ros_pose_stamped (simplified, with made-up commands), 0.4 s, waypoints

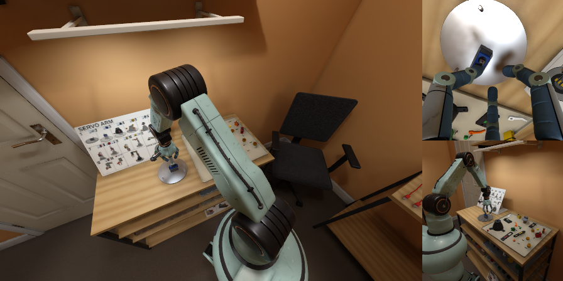R 501 -39 869, 0 0 -100, 91 -41 0, 38, tips 0 -27 148, 23 13 147, -24 14 147. Base. Head -48 48. Camera 23 151 1553, 45 -50 -74, -74 -67 0
pose: {position: {x: 0.5012, y: -0.0390, z: 0.8693}, orientation: {x: 0.839, y: 0.545, z: 0.000, w: 0.001}}
gripper: {position: 0.0377}
thumb: {thumb_x: 0.0000, thumb_y: -0.0267, thumb_z: 0.1476}
index: {index_x: 0.0230, index_y: 0.0131, index_z: 0.1468}
middle: {middle_x: -0.0236, middle_y: 0.0137, middle_z: 0.1466}
base: {forward: 0.0000, left: 0.0000, turn_left: 0.000}
head: {pan: -0.839, tilt: 0.839}

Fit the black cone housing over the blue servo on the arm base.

pose: {position: {x: 0.5015, y: -0.0390, z: 0.8733}, orientation: {x: 0.839, y: 0.545, z: -0.001, w: -0.002}}
gripper: {position: 0.0656}
thumb: {thumb_x: 0.0000, thumb_y: -0.0447, thumb_z: 0.1467}
index: {index_x: 0.0380, index_y: 0.0221, index_z: 0.1468}
middle: {middle_x: -0.0386, middle_y: 0.0217, middle_z: 0.1466}
base: {forward: 0.0002, left: 0.0005, turn_left: 0.001}
